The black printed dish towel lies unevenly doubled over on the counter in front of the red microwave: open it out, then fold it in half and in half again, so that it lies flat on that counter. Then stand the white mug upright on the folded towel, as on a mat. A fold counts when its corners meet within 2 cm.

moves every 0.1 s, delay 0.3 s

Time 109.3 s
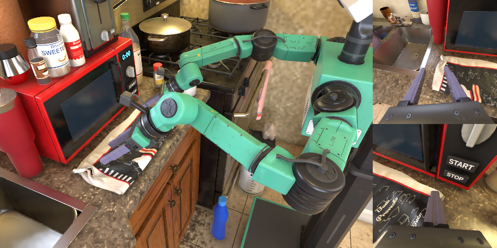C539 R456648468418558501501501600000e571594491 L450617374424565510512500599047e559597334

R503497501
R504493501
R508487500500501500500
R511481500500501500510
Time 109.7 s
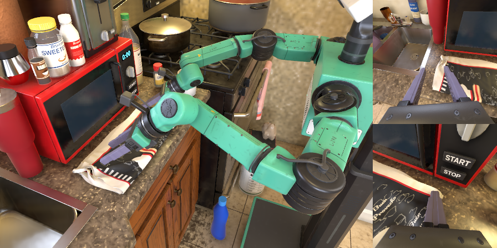C539 R456649469418558500501501600000e571595493 L450617374424564510512500599047e559597334

R516476501500502498509
R521473501500503496520
R527469502500505495500e510468508
R529469503500506494500e512468506
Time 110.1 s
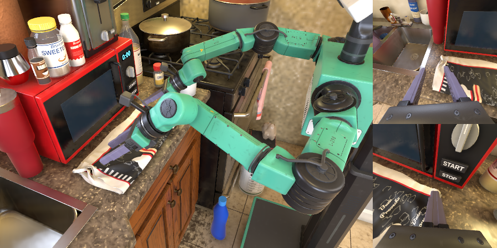C539 R459643469419558502502500600003e572589495 L450618374424565510512500599047e559597334

R520480502500504495500
hold
hold
R501500500
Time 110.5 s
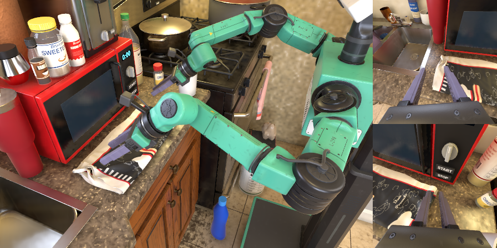C539 R470630470423563507509500600020e577575499 L450617374424564510512500599047e559597334

hold
hold
hold
hold
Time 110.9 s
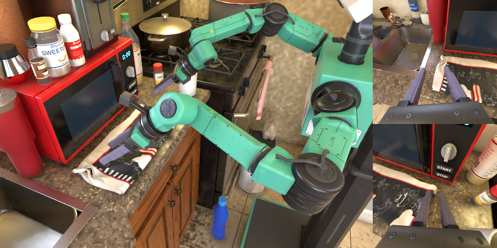C539 R470630470424565507510500600020e577574500 L449618374424565510512500599047e559597334

hold
hold
hold
hold
L503498500
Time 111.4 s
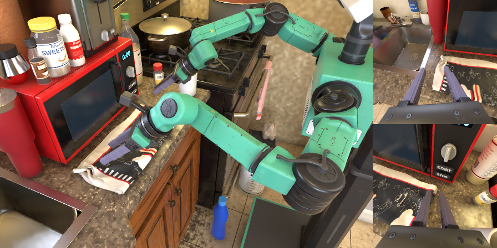C539 R470630470424565507510500600020e578574500 L450617374424565510512500599047e559597334

hold
R501498500
hold
hold
R514485502500501500500 L484510507500501502481
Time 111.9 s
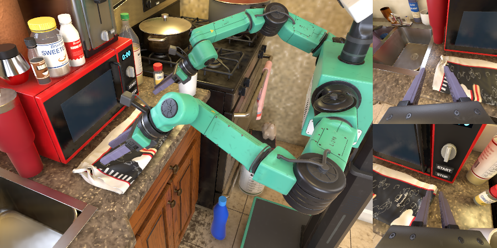C539 R470630470424565507510500600020e578574500 L450617374424564510512500599047e560597334

R526471504500501501500 L468521514500503504467
R531468507 L464525516500503505500
R533471509500500500510 L466523515501503505466
R537474512 L468523514501503505500e479513522
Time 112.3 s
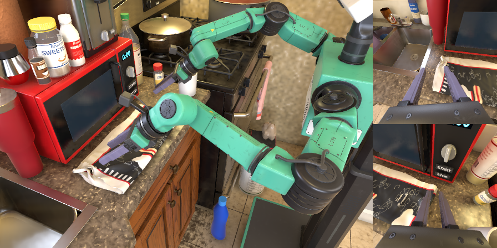C539 R472627470424565508510500599020e579572501 L447619375424564510513500599047e558598335

R540477515500500499527 L469523513500504505494e480512524
R542480519 L470522512500504505500e481511526
R544483523500501499503 L474521511501503504500
R546488527 L482518508500501503500
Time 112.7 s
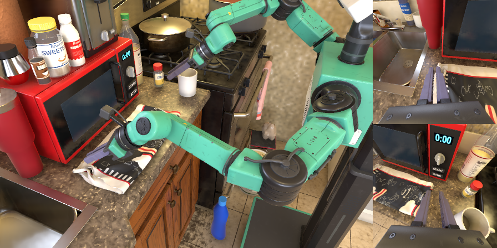C539 R486615473423563508510500599030e590561509 L431630381421559515518499598006e548604344

R546492529 L489514505500500502500
R547494533 L495511503
R547496536500500499500 L499509502500500501500
R545498536500498499500 L502508502
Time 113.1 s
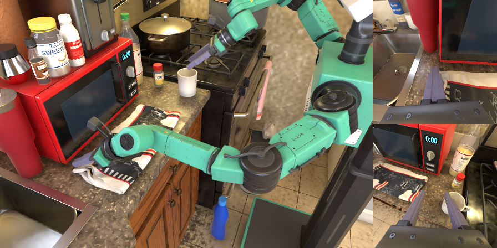C539 R507607484423563508511500599050e612558524 L419641386419555519522500597000e540609356

R543500535500497499500 L504508503
R539501533500495499500 L505507503
R536501530500493499500 L505506502
R533501529500493499500 L504505501
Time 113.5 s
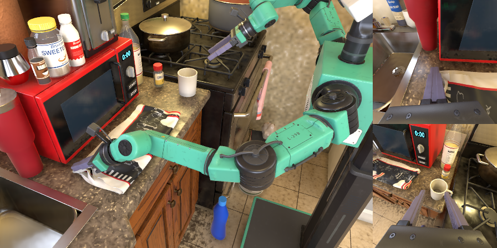C539 R524606497423563507509500600050e629567534 L418645387418555519522500597000e540610357

R529500527501494499500 L503504500
R523500522501495499500 L502502500
R517500517500497499500
R510500510 L502496499
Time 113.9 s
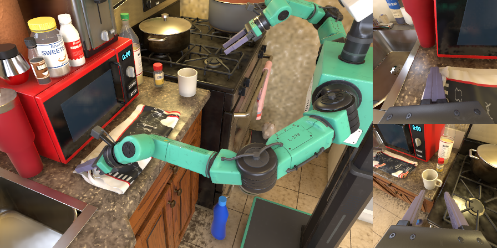C539 R539606510423563500500501600050e648589539 L420648388418555519522500597000e541612357

R504500504 L504491499
R502500501 L507485498
L511480498500500499514
L518476500499499498500
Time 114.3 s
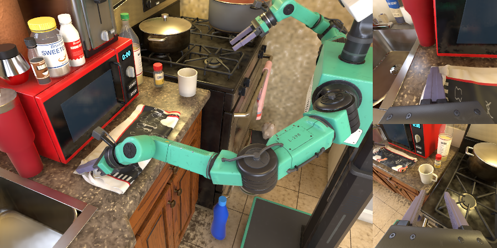C539 R546606517423564496495500600050e655600537 L420648388418555519522500597000e541612356

L525474503499499497535
L532471504499498495500
L535471505499498494500
L524481504500499495500
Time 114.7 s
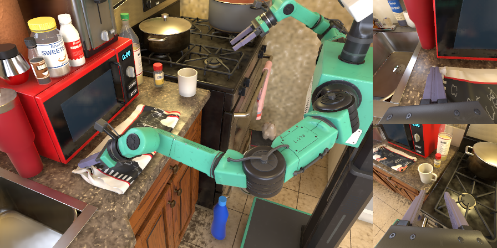C539 R547606518423564496496500600050e655600537 L425641387419556518522500598012e544609351

R501499500 L509493501
L501499500500500499500
hold
hold
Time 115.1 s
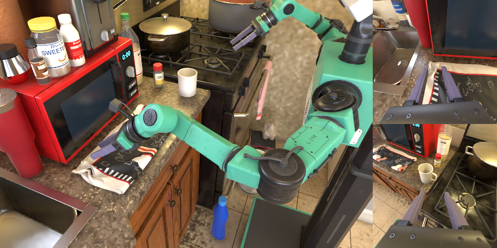C539 R547606518423564496496500600050e655600537 L437630389422561515519500598035e548604344

R490499484500498501500 L501499499
R479499469500497501500 L501499498
R473500463501497501500 L499502497
R472500462 L497503497
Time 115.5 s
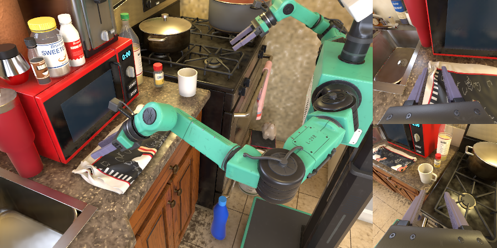C539 R546606518423564497496500600050e655600537 L437630389423562515519500598035e548604344

R473500462499498502500 L497502497
R474500462499497502500 L498501497
R474500463 L499502498
R473501462500497502500 L498502498
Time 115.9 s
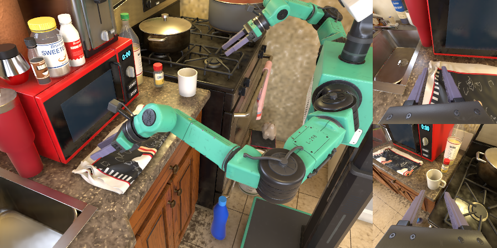C539 R534607501423564494492499600050e640581539 L436631388423562515519500598035e548604344

R472502462499497502500 L497503497
R472503462499497502503 L497503497500500500492
R471505461499497502500e459481477 L497504496499500500500
R470507460500496503505e459484474 L496504495499501499483
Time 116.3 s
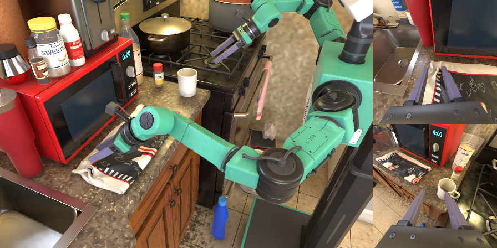C539 R523607487422562491488499599050e628571536 L435632387423562515519500598035e548604345

R469511459500496503500e458491473 L495504494499501499500
R469513459499495503500e459498472 L494505494498501499491
R469516460499495503500e461503471 L494506495498502498500
R469517462499496502504e462508470 L494506495498502498500
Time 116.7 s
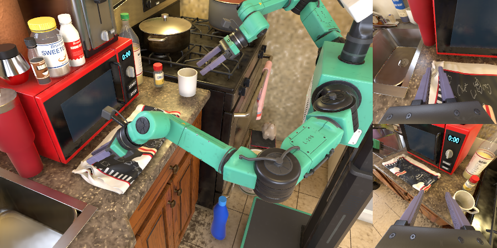C539 R510610471422561488484499599055e610563526 L433634385424563515520501598018e547605346

R470518463499496502500e464512469 L495506495
R470519464499496502500 L495506495499501499492
R471520467500496502500 L496506496499501498500
R472521469500496502500 L496506498499501498500
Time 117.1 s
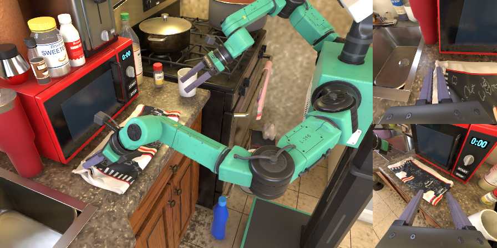C539 R495617453421559482477499597059e592563513 L430637383426565515522503597008e545606349

R471524471499497502500 L497507498499501499500
R470527472499497501500 L497508499
R471529473499497501500 L497509498500501499500
R474529476500497501500 L498509498
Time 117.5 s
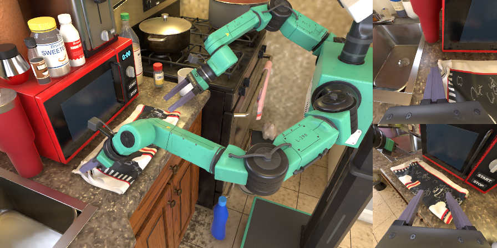C539 R482627438422558477472499596059e579572500 L427641381427567516524503597000e543606351

R481525483 L499507499
R487520490 L501507500499500500500
R492515496 L502506501
R495512499 L502505501
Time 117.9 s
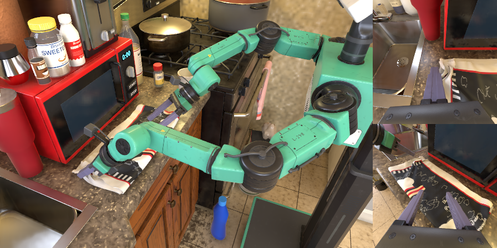C539 R469640427423558474467500595059e570588486 L425645380429568517525503597000e541607354

R498508500 L502505501
R500506500 L502505501
hold
R502500501
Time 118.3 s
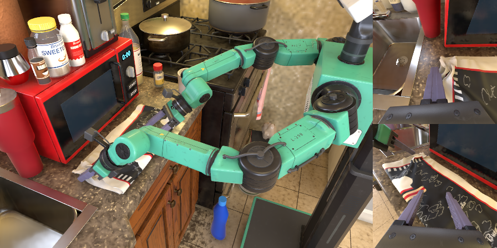C539 R464648423423558473467500594059e569598478 L424649380429568516526504597000e541608355

L501500500
hold
hold
L504500499
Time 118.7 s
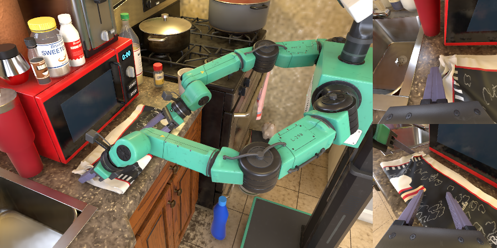C539 R464649423423557473467500594059e569599478 L425650380429568516526504597000e541609355

L507500499
L509500498500501500500
L509500498
L508500498500500499500
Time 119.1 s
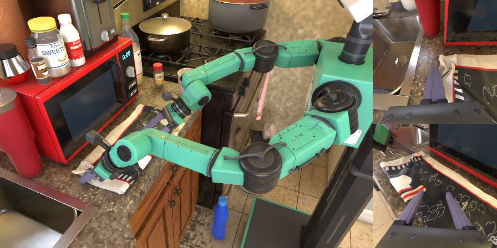C539 R463649423423557473467500594059e569599478 L425650379428568516525504597000e541609354

L508500498
L508500499
L508500498
hold
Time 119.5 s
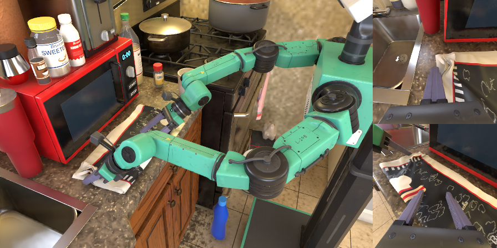C539 R464649423423557473467500594059e569599478 L428650378429568517526503597000e544608351

hold
hold
hold
hold
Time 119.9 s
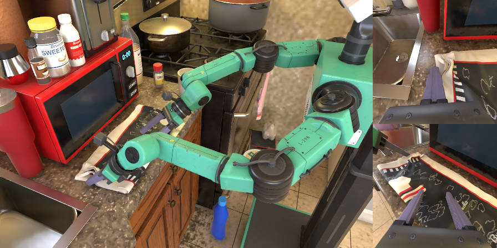C539 R464649423423557473467500594059e569599478 L430650378429568517526503597000e545608348

L502496501
L502491501500500500510
L502486502500500501506
L502484504500500501521
L503482508501499502500
L504480512503499503540
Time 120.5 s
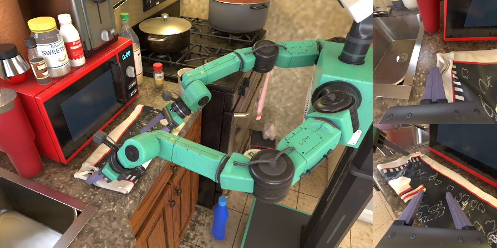C539 R463649423423557473467500594059e569599478 L431648378429568517526503597000e546607348

L505479516504498504529
L505480518504498505500
L504487513502499504500
hold
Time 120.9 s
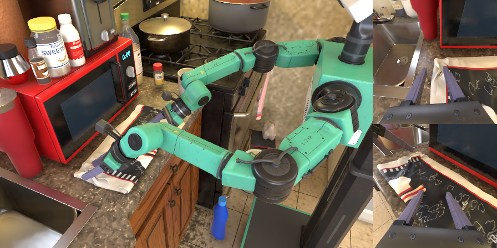C539 R463649423423557473467500594059e569599478 L432640381426565518524502597050e546606347

hold
hold
hold
L488508498502501501493
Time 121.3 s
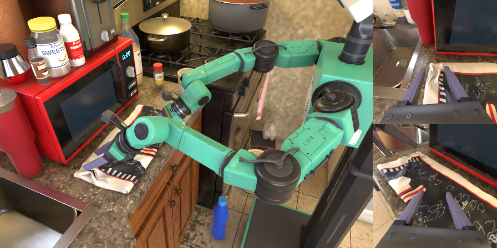C539 R463649423423557473467500594059e569599478 L433636386423562518523500597050e547606346

L476518495504502502490
L476521497504502502500
L482518500502501502500
L489515502
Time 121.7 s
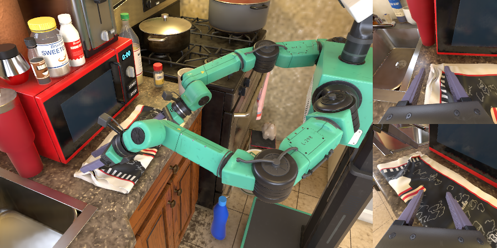C539 R464649423423557473467500594059e569599478 L429639385423561520524498597040e546607347

L493513503
L495511503
L497507502500500500497
L500503502
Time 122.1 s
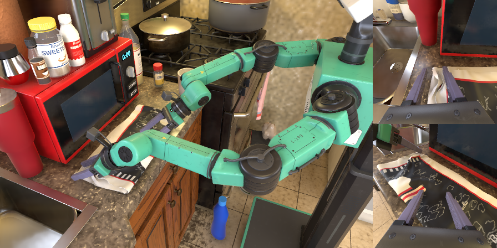C539 R463649423423557473467500594059e569599478 L421647385422559523525496597040e541610354

L501501503500500500489
L502501504
L502501504500500500490
L503501505
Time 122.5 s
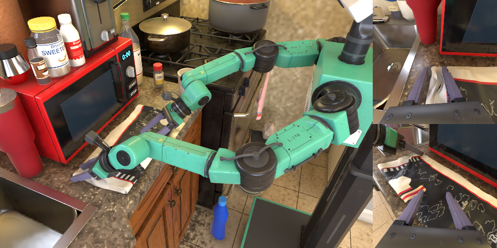C539 R464649423423557473467500594059e569599478 L420649386422559524526495597029e540611357

L503501505499500500491
L503501505499500500491
L503501505500500499496
L503501505500500499500
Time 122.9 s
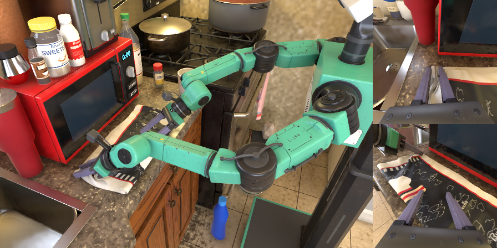C539 R464649423423557473467500594059e569599478 L420649387422558524526495597010e540612357

hold
L502501503
L502501503
L502501503
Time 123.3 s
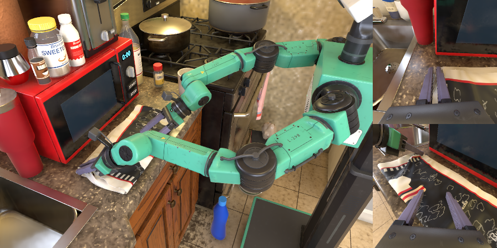C539 R464649423423557473467500594059e569599478 L421649389422558523526495597008e540612357

hold
hold
hold
L503498502500500500500
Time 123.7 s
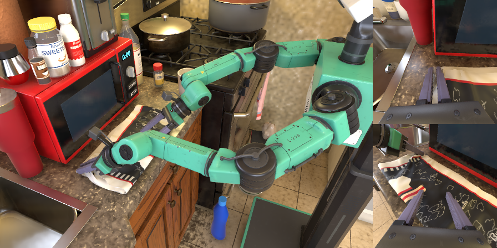C539 R464649423423557473467500594059e569599478 L421649389422558523526496597008e540612357

L505495502499499501500
L507490502499499502500
L509484503499499503500
L511480503498498503500e506494489
L512480503498498503500
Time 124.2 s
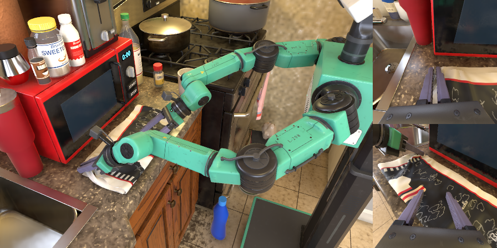C539 R463649423423557473467500594059e569599478 L421648390422558522525496597007e541612356

L508486502499499502500
L503495501
hold
hold
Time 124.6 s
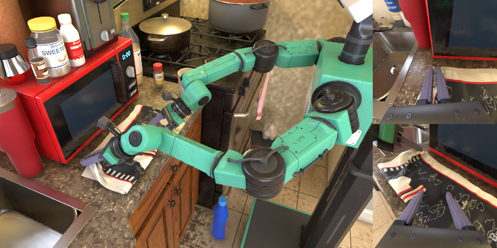C539 R463649423423557473467500594059e569599478 L425641391419555519523500597007e543610351

hold
hold
L505502499500492500500
L509504498500485501500
L508504499500485501500
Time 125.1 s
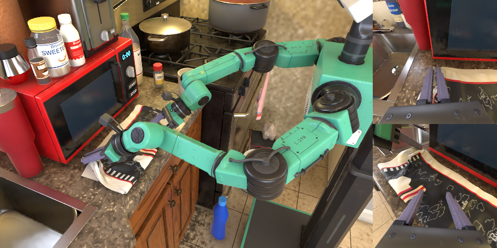C539 R463649423423557473467500594059e569599478 L426640391418555519522500597007e544610351

L506504499500488501500
L505505499500491500500
L504506499500493499500
L503508499500494499500
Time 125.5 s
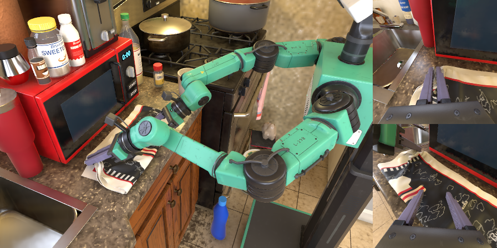C539 R464649423423557473467500594059e569599478 L428642390416554506506500600007e544612351

L502509500500495499500
L502509500500496498500
L501508499500498498500
L501505500
